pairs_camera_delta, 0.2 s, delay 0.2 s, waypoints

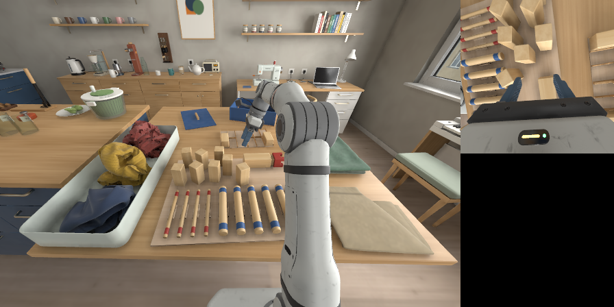R 64 -62 747, -35 81 46, 2 -49 87, 67. Base. Head 0 37. Camera 1407, 0 -80 -60

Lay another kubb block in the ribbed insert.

position x=+35 y=+47 z=-55 rotation rx=+3.0 ry=-25.7 rz=-1.9 | base forward=+0 left=+0 turn_left=+0.0 | head pan=+0.0 tilt=+0.6
